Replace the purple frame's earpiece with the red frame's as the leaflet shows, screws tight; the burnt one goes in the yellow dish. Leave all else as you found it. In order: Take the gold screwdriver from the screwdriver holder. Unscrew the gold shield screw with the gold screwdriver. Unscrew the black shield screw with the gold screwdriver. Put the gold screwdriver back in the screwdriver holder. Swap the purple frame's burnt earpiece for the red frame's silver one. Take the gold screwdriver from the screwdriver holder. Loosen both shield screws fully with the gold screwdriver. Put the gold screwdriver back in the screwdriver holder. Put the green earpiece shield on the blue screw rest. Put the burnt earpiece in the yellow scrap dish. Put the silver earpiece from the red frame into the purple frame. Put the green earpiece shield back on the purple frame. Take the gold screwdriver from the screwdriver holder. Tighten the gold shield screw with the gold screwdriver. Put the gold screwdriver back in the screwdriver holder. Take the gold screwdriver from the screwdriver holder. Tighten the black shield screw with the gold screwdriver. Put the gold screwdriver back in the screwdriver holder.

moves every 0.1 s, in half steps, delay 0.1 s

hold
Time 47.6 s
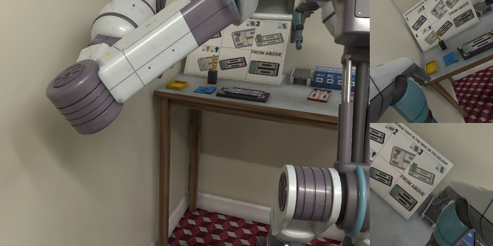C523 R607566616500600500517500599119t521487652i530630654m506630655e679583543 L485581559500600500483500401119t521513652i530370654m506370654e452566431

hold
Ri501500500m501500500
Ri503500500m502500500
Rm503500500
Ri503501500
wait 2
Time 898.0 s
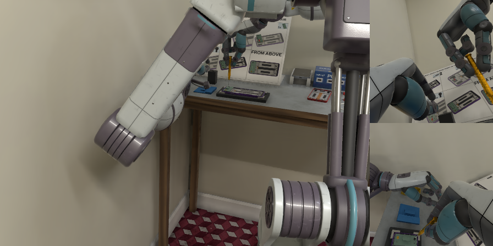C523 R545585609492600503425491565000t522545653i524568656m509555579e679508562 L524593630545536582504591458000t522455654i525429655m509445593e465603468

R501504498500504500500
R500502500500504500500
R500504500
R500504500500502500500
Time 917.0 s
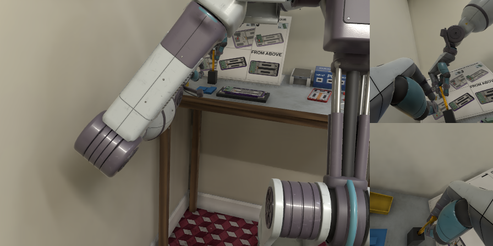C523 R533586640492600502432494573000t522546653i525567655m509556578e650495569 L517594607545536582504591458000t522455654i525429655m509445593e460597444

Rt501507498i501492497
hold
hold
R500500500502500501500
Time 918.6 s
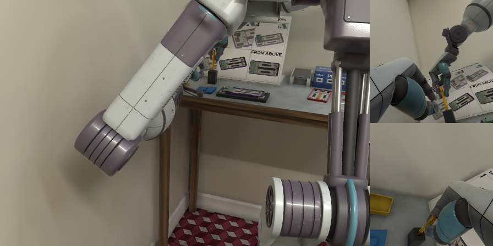C523 R533587640489599503432490573000t522549652i525563654m509556578e651495568 L517594607545536582504591458000t522455654i525429655m509445593e460597444

Rt501515495i503485493
Ri502484493
hold
R500500500502500497500t501513496i502486495m500499502
R498498499505500493500t501504498i501497498m500499506
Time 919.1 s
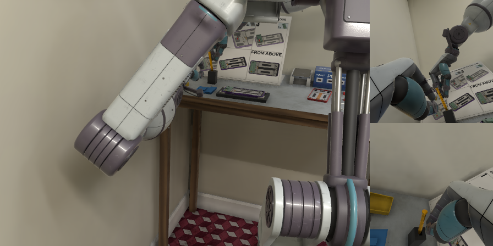C523 R533587640489599503432490573000t522549652i525563654m509556578e651495568 L517593607545536582504591458000t522455654i525429655m509445593e460596444

R497494498507500490500t500497500i499505500m500500509
R495492497509500487500t500491501i498513501m500499512
R495492497511502484500t500495501i499507501
R492494494511502481500t500494501i499506501e474482499
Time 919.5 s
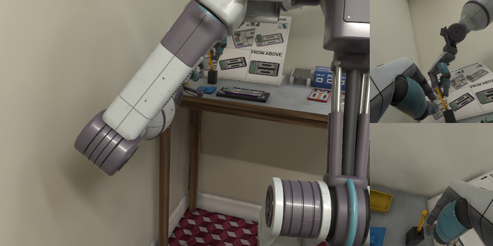C523 R533586640496600508431491572000t521546652i525569654m509555588e648491568 L517593607545536582504591458000t522455654i525429655m509445593e460597444

R492494494511500481500t500494501i499506500e479502502
R490498493511500484500t500491501i499509500e486518502
R490504490510500485500t500498500i500502500e486522502
R488504489508500489500t500498500i500502500e483518503
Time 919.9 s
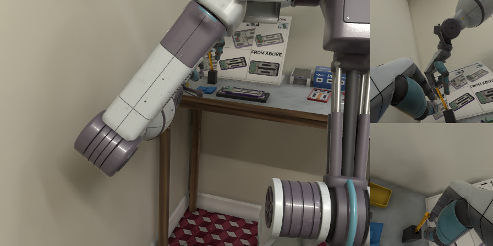C523 R532586639509598516431494572008t521538653i523578655m509554592e644491569 L517594607545536582504591458000t522455654i525429655m509445593e460597444

R488508489505500489500t500499500e486520502
R487502491505500493500t500496500i499504500e491518503
R490502493502500497500t500498500i500502500e496520502
R495504494i500501500e502524501
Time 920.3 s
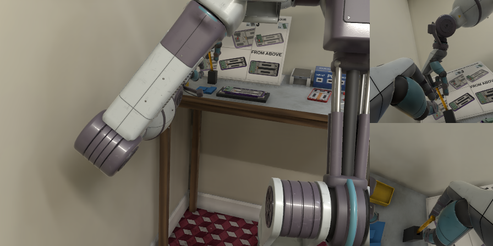C523 R529586637516596521431496572012t521536653i523581655m509554592e641495569 L517593607545536582504591458000t522455654i525429655m509445593e460597444

R497498498
hold
hold
hold
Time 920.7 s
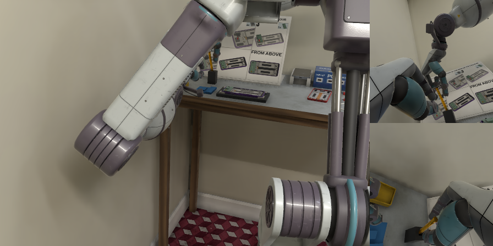C523 R528586636517596521431496572013t521534653i523582655m509554592e641498569 L517593607545536582504591458000t522455654i525429655m509445593e460597444

hold
hold
Rt500502500i500498500e503510500
R498500499t500506499i500495499m500500499e504520501
Rt500502500i500498500m500500501
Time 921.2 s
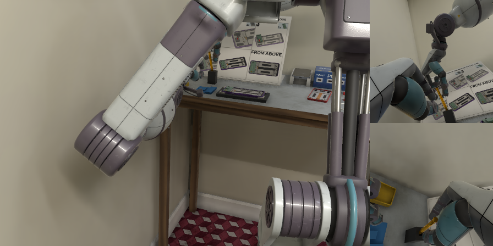C523 R528586636517596521431496572012t521535653i523581655m509554592e642500569 L517593607545536582504591458000t522455654i525429655m509445593e460596444

Rt500504500i500496500m500500501
Rt500503500i500496500
Rt500504500i501495500
Rt500504500i501495500
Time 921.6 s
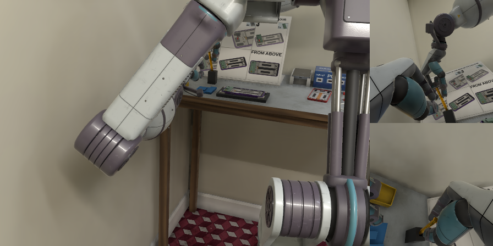C523 R528586636517596521431496572005t521540653i524576655m509554593e642501569 L517593607545536582504591458000t522455654i525429655m509445593e460597444

Rt500504500i501496500
Rt500504500i500495500
Rt500504500i500495500
Rt500501499i500498499
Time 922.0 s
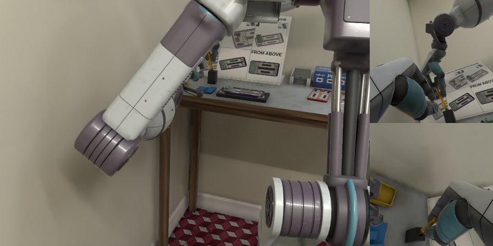C523 R528586636517596521431496572000t522544653i524571655m509554593e642501569 L517593607545536582504591458000t522455654i525429655m509445593e460597444

Rt501505498i501495498m500500497
Rm500499496
Rt501507498i501495498m500499496
Rm500500496
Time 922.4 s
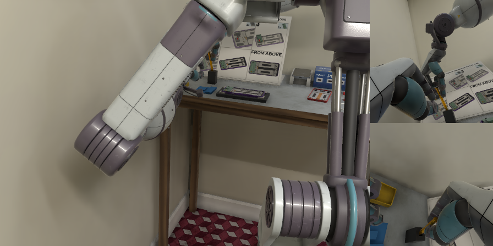C523 R528587636517596521431496572000t522544653i524570655m509554591e642501569 L517594607545536582504591458000t522455654i525429655m509445593e460597444

Rm500500496
Rt501505499m500500496
Rt501509498i501491498m500500496
Rt502512496i502488496m500500496
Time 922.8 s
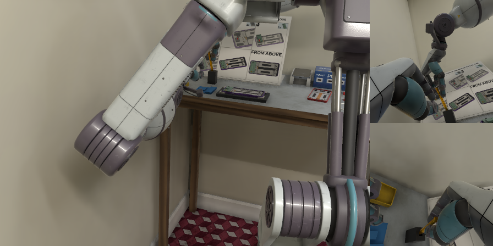C523 R528586636517596521431496572000t521545653i525570654m509554586e642501569 L517593607545536582504591458000t522455654i525429655m509445593e460597444

Rm500500496
Ri502488496m500501497
Rt502512497m500501498
Rm500501498
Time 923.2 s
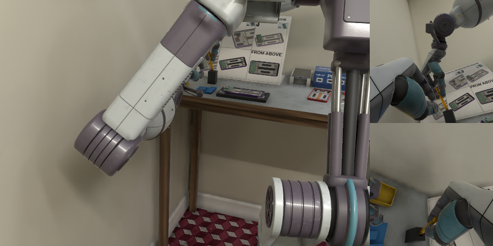C523 R528586636517596521431496572000t521545652i525569655m509554581e642501569 L517593607545536582504591458000t522455654i525429655m509445593e460597444

hold
Rt503517495i503484494m500501499e503510500
R500498500t503518494i503483493e507518500
R498494499i503482493e507520500
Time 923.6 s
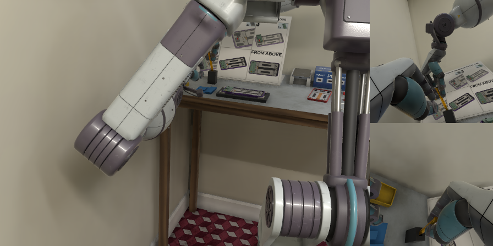C523 R528586636517596521431496572000t521546653i525570655m509555579e642501569 L517593607545536582504591458000t522455654i525429655m509445593e460596444

R498492496e507518500
R497484498e506514499
R496484495e503514500
R493480495e503512500
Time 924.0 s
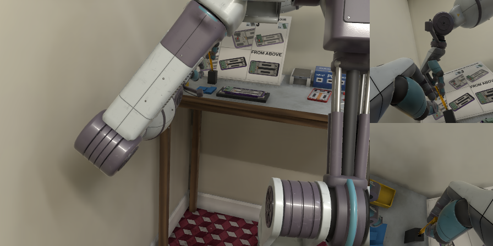C523 R528585636517596521431496572000t520546653i525569655m509556579e644505569 L517593607545536582504591458000t522455654i525429655m509445593e460597444

R493476495e503510500
R493472495
R495472494
R495476494
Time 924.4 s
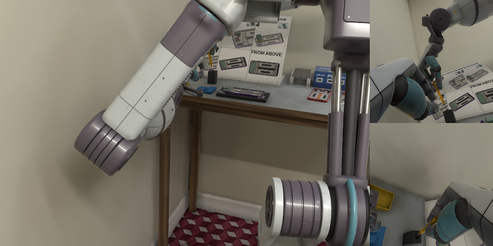C523 R527579635517596521431496572000t520546653i525569655m509556579e644507569 L517593607545536582504591458000t522455654i525429655m509445593e460596444

R495478497t504518494
R497482498500504500500
R500488500500510503500
R503492500501516506500
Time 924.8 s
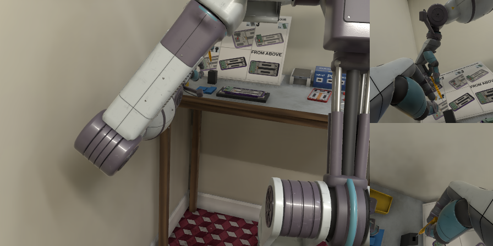C523 R526575634517596521432496573000t520546653i525569655m509556579e644504569 L517593607545536582504591458000t522455654i525429655m509445593e460596444

R506492499501524508500
R509494497502532511500t505518493e503516500
R515494493502540514500
R518496488502544514500
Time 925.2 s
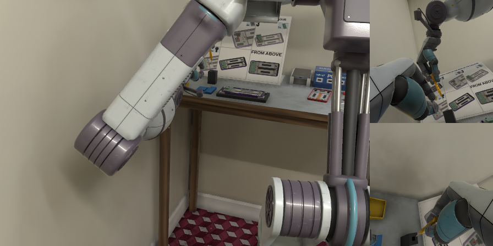C523 R527573633514597519446491583000t521546653i525569655m509556579e644505569 L517593607545536582504591458000t522455654i525429655m509445593e460596444

R519498484502546514500
R519502479501548513500
R520502478499548512500
R521500473498546510500
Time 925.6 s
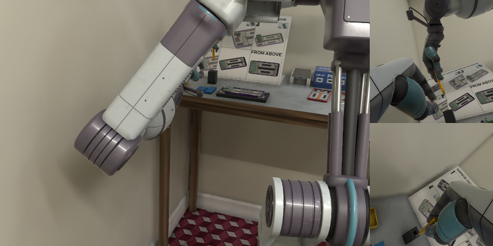C523 R531573630509598516478486597000t521546653i525569655m509556579e644509569 L517593607545536582504591458000t522455654i525429655m509445593e460596444

R523502470499546509500
R525502468497548508500
R525502468496548509500t505518494
R523504470494548508500
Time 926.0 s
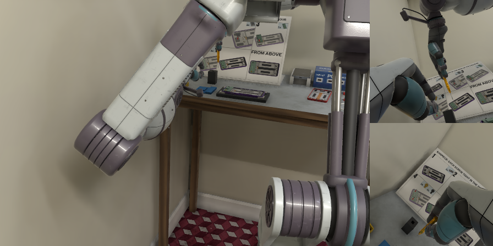C523 R536573624505599512514487598000t521546653i525569655m509556579e643512569 L517593607545536582504591458000t522455654i525429655m509445593e460596444

R525508471493548507500e484512501
R523510470494546505500
R520510468496546502500
R516510467498548499500e464494499
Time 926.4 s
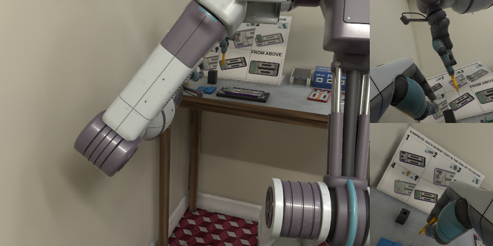C523 R541574617501600508547493588000t521546653i525569655m509556579e641516569 L517594607545536582504591458000t522455654i525429655m509445593e460597444

R513512470500548497500
R510510475500548497500e458492500 L500500503
R509514477497548498500e457470502 L505502511
R507510483497548498500e453444501 L506498519
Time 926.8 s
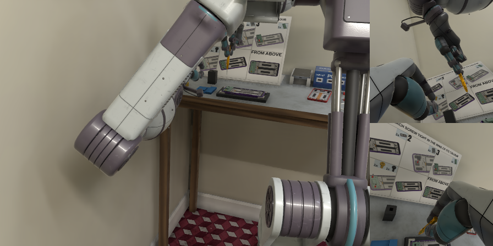C523 R544577611502600507575494566000t521546653i525569655m509556579e634516569 L517594607545536582504591458000t522455654i525429655m509445593e460597445

R505508489497548498500t506518494e451442500 L507500525
R503510492497548498500e451454497 L508502527
R500510497498546499500e452466496 L508500527
R499508502498546499500e453474494 L508496530
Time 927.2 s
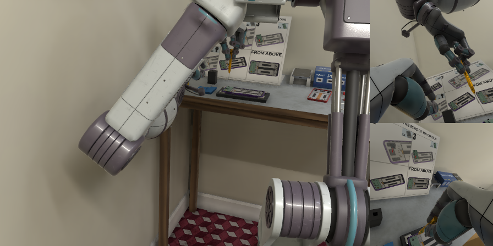C523 R545579608505600505593494535000t522546653i525569655m509556579e624506569 L519594612545536582504591458000t522455654i525429655m509445593e461599450

R500512500498548499500e456484494 L508502530
R500510500498548499500e459486493 L509500533
R500508500498546499500e464492492 L509502533
R500510500500544500500e469498493 L507502532
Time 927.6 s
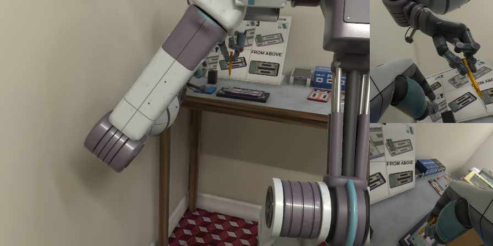C523 R545581608507600502600493501000t522546653i525569655m509556579e615502568 L521594619545536582504591458000t522455654i525429655m509445593e462601457

R499508502500542500500e473500493 L508498530
R499508502498538499500e476502496 L509500528
R500506500500532500500 L511500527
R500504500500524500500e492504497 L508500523
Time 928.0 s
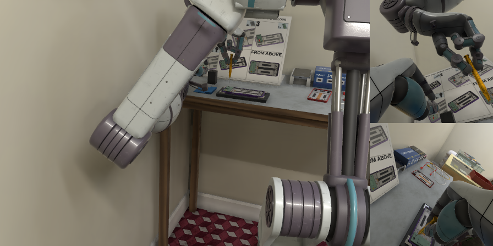C523 R545583608507600500595493470000t522546653i525569655m509556579e609502566 L522594625545536582504591458000t522455654i525429655m509445593e464602463

R502502501499518502500 L507496522
R500504500499512502500 L504500515
hold
hold
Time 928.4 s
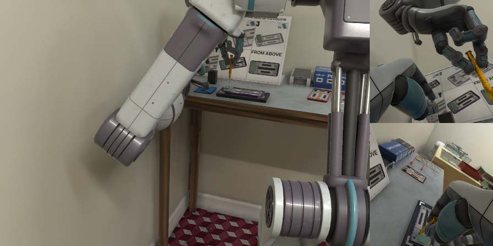C523 R545584607507600499590493456000t522546653i525569655m509556579e608503566 L524594630545536582504591458000t522455654i525429655m509445593e465603468

L500500500
hold
R500502500
R500506500500498500500
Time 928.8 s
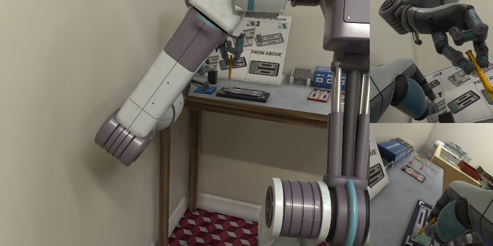C523 R545584607507600499589493456000t522546653i525569655m509556579e608503566 L524594630545536582504591458000t522455654i525429655m509445593e465603468

R500508500500496500500
R500506500
R500504500500498500500
R500504500500496500500
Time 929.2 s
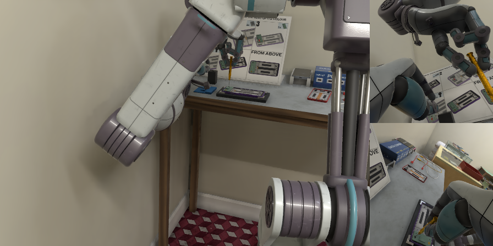C523 R545585608507600499590493457000t522546653i525569655m509556579e608504566 L524594630545536582504591458000t522455654i525429655m509445593e465603468

hold
R500502500500496500500
R500504500
hold
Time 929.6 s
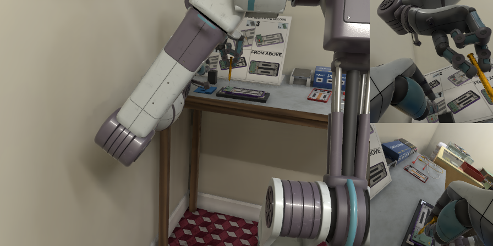C523 R545586607507600499591493460000t522546653i525569655m509556579e608504566 L524594630545536582504591458000t522455654i525429655m509445593e465603468

hold
R500504500500496500500
R500504497500490500500e504506501
R500502497500486500500
